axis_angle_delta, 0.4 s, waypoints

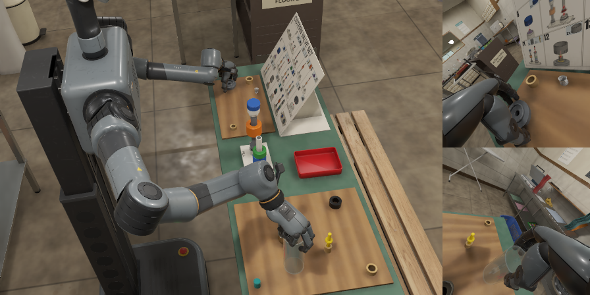R 499 -405 171, 0 0 -100, 66 -75 0, 50, tips 16 13 124, 27 80 125, 6 78 125, -13 41 58. L 448 497 22, 1 2 -100, -52 -86 -2, 64, tips 17 -6 124, 27 -87 125, 6 -87 124, -13 -40 67. Base. Camera 283 -1166 1310, 4 71 -70, 99 -14 -8

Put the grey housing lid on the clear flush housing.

right position: -0.5 8.7 4.5; rotation: -0.01 -0.02 1.00 6.1; gripper: 3.5; thumb: 0.2 2.7 -0.5; index: -0.1 -1.5 -0.2; middle: 0.0 -1.4 -0.3; ring: 0.0 0.0 -0.1
left position: 0.0 0.0 0.0; gripper: 5.0; thumb: 0.0 -0.7 0.0; index: 0.0 0.8 0.0; middle: 0.0 0.8 0.0; ring: 0.0 0.1 -0.1
base: 0.0 0.0 0.0
